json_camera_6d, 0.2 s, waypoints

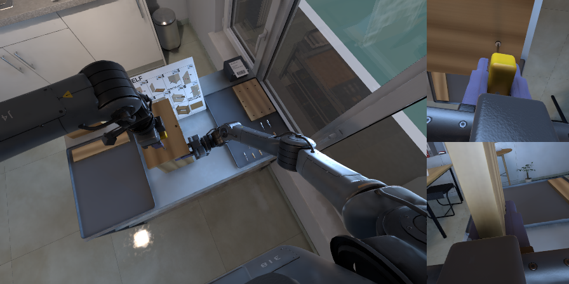R -161 58 792, -92 37 -14, -40 -87 31, 20. L -180 -6 585, 0 33 95, 33 89 -31, 26. Base. Camera 963, 0 -33 -94
{"right": {"position": [-0.161, 0.058, 0.792], "rotation": [0.006, -0.335, -0.942, -0.395, -0.866, 0.306], "gripper": 0.020}, "left": {"position": [-0.180, -0.006, 0.585], "rotation": [0.943, -0.316, 0.107, 0.334, 0.891, -0.307], "gripper": 0.026}, "base": [0.000, 0.000, 0.000]}

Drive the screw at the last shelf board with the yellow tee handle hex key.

{"right": {"position": [-0.161, 0.058, 0.791], "rotation": [-0.002, -0.335, -0.942, -0.401, -0.863, 0.307], "gripper": 0.000}, "left": {"position": [-0.180, -0.006, 0.584], "rotation": [0.701, -0.675, 0.232, 0.713, 0.663, -0.228], "gripper": 0.000}, "base": [0.000, 0.000, 0.000]}
